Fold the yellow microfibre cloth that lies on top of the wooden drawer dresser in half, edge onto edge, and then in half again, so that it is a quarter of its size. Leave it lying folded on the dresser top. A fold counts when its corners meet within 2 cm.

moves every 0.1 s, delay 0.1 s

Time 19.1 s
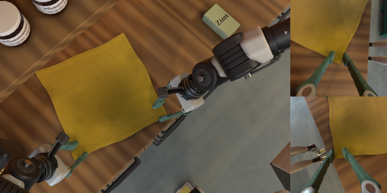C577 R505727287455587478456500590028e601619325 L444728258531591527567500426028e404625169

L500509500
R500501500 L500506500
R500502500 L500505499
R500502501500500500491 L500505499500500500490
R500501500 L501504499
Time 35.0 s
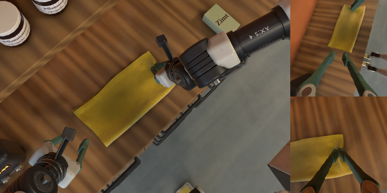C577 R503728324470590532574501567004e584622326 L449698264512588545578520441027e411607164

R520473518e534494498
R524475521e539495497
R526478523e542500497
R527482525
R528484527
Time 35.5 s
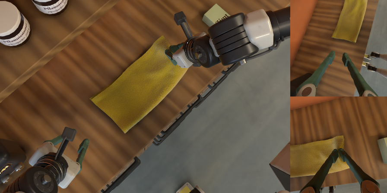C577 R517714336470590532574501567004e608623325 L449698264512588545578520441027e411607164

R528485526
R528485525
R527485524501499500500
R525486523
R522489520e521510495
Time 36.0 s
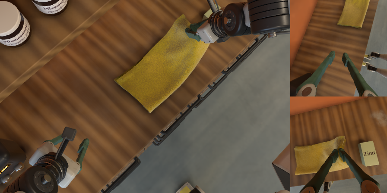C577 R530707348469590532573501568004e624626322 L449698264512588545578520441027e411607164

R517492516500500499500e514508497
R510496509
hold
hold
R499500500
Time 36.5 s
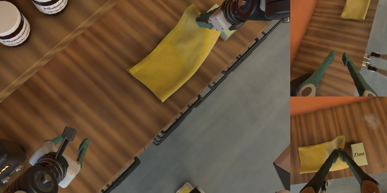C577 R537704354470590532573500568004e631629321 L449698265512588545578520441027e411607164

hold
hold
hold
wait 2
R493496489500499500500
R486492477500498500500
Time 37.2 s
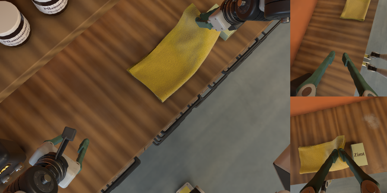C577 R535703353470590532573500568004e630628321 L449698265512588545578520441027e411607164

R478492469500497500500
R473495466500496500500
R470501467500496500500
R468507469499496500500e467490506
R468513472499496500500
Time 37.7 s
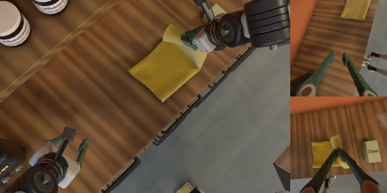C577 R523702337468590531569499572004e620620322 L449698264512588545578520441027e411607164

R470518473499496500500
R472520475500496501500
R474522477500496501500
R478523480500496501500
R481523482500496500500
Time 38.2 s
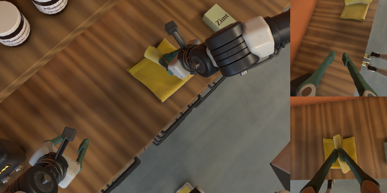C577 R507712323466590529564500576004e599617324 L449698264512588545578520441027e411607164

R483522484e473509504
R485521487
R487518489499499501500
R490514491e487514504
R495508495
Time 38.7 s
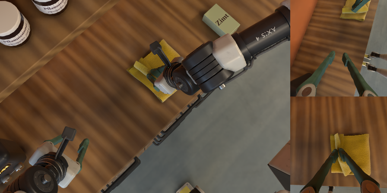C577 R499723316465590527562500578003e585621326 L449698265512588545578520441027e411607164

R499503499
R500500500500499500500
hold
hold
hold
hold
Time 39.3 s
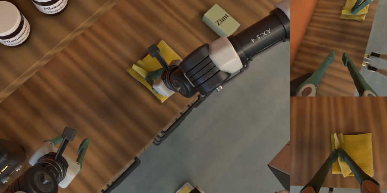C577 R498725315465590527561500579003e583624326 L449698265512588545578520441027e411607164

hold
R497500496500500500515
R494501492500500501526
R491500488499499502500
R491499485497497503500
R491498482496496504500
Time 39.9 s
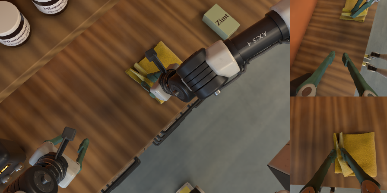C577 R495724311463589525561502579022e580623326 L449698264512588545578520441027e411607164

R491498480496496505500
R492495481496495505500
R493490484496495504500e510502502
R497483489497496502500e512498501
R501479492498498501500
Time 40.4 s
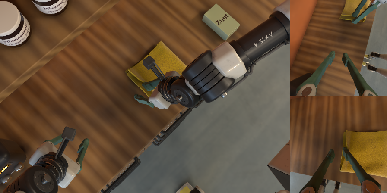C577 R491721302455588516554512584030e582624327 L449698265512588545578520441027e411607164

R506477495499499501500
R509478497
R506487498
R502496500
R500500500
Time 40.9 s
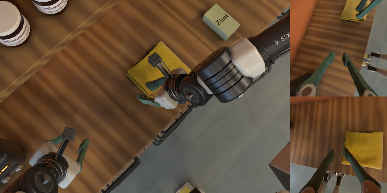C577 R494711299454587514552514584030e589619325 L449698264512588545578520441027e411607164

hold
R501500500500500499495
R508503500502497497500
R516507500503494495484
R519515500503493494500
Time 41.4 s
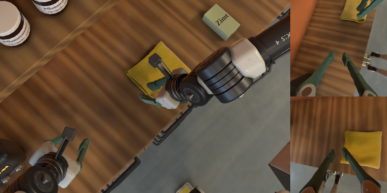C577 R498713299457589514549510587014e590619325 L449698264512588545578520441027e411607164

R518521500502493494500
R511525500501496496500e497513505
R504525500e493518506
R500523500
R500519500
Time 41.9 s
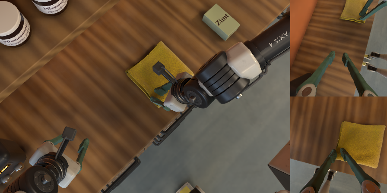C577 R503724299461591513544505590014e589624327 L449698265512588545578520441027e411607164

R500511500
hold
hold
hold
R502487501
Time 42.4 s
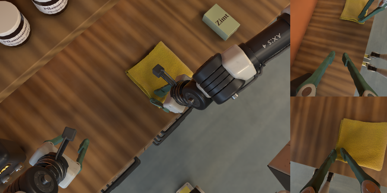C577 R502728299461591514544505590014e587627328 L449698264512588545578520441027e411607164

R504473502
R507462504
R511457506e527481492
R517457510
R523462515
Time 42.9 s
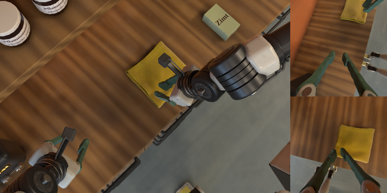C577 R508708302461591514544506590014e600618324 L449698264512588545578520441027e411607164

R528467520
R531473523
R534478525e546513493
R536482527e544517492
R537486528e543512487
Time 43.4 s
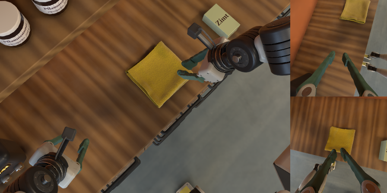C577 R523695313460591513544506590014e621619321 L449698264512588545578520441027e411607164

R537489528501500499500e540507484
R535492526e535507484
R532495524e529509486
R526498520e521509490
R519500515e514506493
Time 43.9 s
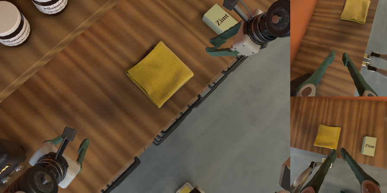C577 R543690328460591513543506590014e645628312 L449698264512588545578520441027e411607164

R510500509e507502496
Re501500499
R500500500
hold
R500500500500500500540 L500500500500500500540
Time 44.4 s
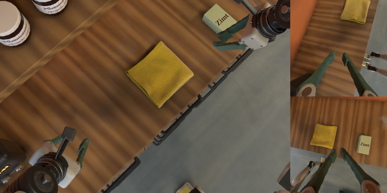C577 R545690330461591514544505590014e647628311 L449698265512588545578520441027e411607164

R500500500500500500540 L500500500500500500540
R500500500500500500540 L500500500500500500540
R499500500500500500540 L500500500500500500540
R499500500500500500540 L500500500500500500540
R500500500500500500540 L500500500500500500540
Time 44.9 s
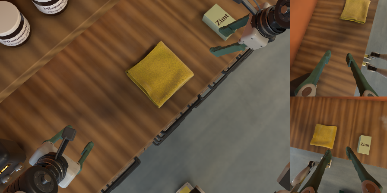C577 R545690330461591514544505590067e647628311 L449698264512588545578520441070e411607164

R501500500500500500540 L500500500500500500540
R500500500500500500540 L500500500500500500540
R500500500500500500529
hold
hold
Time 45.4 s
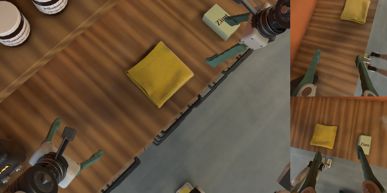C577 R545690330461591514544505590124e647628311 L449698264512588545578520441124e411607164

hold
hold
hold
hold
hold
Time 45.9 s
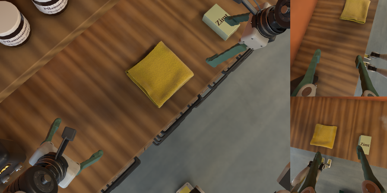C577 R545690330461591514544505590124e647628311 L449698264512588545578520441124e411607164

hold
hold
hold
hold
hold
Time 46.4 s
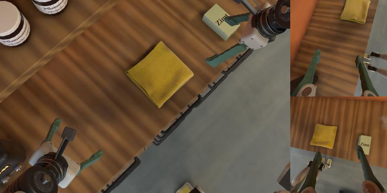C577 R545690330461591514544505590124e647628311 L449698264512588545578520441124e411607164

done
